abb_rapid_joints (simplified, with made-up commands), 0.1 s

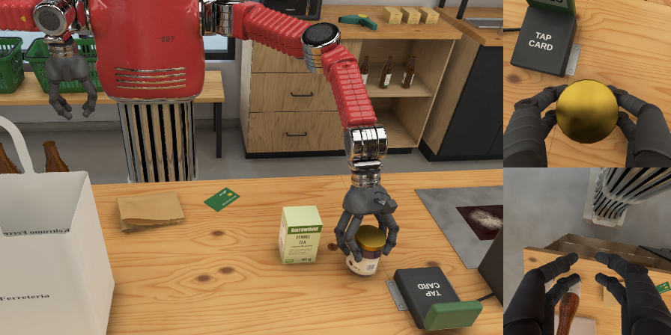R joints 112 49 -92 135 107 -90 -17, 329 -168 190, 0 0 -100, -21 98 0, 24, tips 18 -20 147, 18 20 147, -18 20 146, -18 -20 147. L joints 98 41 -117 47 102 -53 107, 733 488 61, 40 8 -91, 21 -98 0, 50, tips 19 33 146, 18 -33 146, -18 -37 146, -18 37 147. Torso joints 449. Camera 1302 134 730, -79 13 -60, 12 99 5
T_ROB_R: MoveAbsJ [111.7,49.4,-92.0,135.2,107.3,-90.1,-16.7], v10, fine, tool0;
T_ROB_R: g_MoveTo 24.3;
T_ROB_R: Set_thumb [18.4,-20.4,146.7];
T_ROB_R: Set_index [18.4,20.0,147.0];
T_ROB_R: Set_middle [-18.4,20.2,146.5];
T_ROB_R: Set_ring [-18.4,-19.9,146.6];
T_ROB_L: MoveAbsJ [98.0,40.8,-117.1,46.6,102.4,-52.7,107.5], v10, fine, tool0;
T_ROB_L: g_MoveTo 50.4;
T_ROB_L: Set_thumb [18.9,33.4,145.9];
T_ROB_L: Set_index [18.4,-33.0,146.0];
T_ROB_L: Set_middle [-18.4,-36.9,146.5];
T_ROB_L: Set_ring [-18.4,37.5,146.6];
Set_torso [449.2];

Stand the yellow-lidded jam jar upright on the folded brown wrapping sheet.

T_ROB_R: MoveAbsJ [111.7,49.5,-91.9,135.4,107.3,-90.1,-16.6], v10, fine, tool0;
T_ROB_R: g_MoveTo 24.2;
T_ROB_R: Set_index [18.4,19.8,147.0];
T_ROB_R: Set_middle [-18.4,20.7,146.8];
T_ROB_R: Set_ring [-18.4,-19.8,147.0];
T_ROB_L: MoveAbsJ [100.7,42.5,-117.2,49.9,101.0,-54.3,109.2], v150, fine, tool0;
T_ROB_L: g_MoveTo 35.4;
T_ROB_L: Set_thumb [18.8,20.2,142.8];
T_ROB_L: Set_index [18.4,-11.5,140.5];
T_ROB_L: Set_middle [-18.4,-11.9,140.4];
T_ROB_L: Set_ring [-18.4,11.3,140.6];
